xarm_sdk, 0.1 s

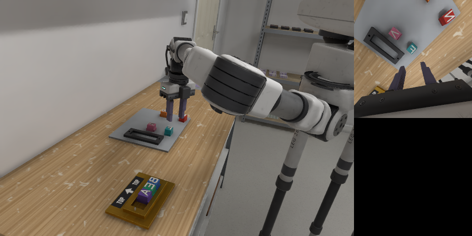R 552 -267 97, 0 1 -100, -93 -37 0, 40. Camera 793 485 463, -28 -86 -43, -96 27 9
arm.set_servo_cartesian([552.2, -267.3, 96.6, -179.9, 0.3, -68.3])
arm.set_gripper_position(310)

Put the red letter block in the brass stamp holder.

arm.set_servo_cartesian([529.7, -307.7, 96.2, -180.1, 0.1, -59.2])
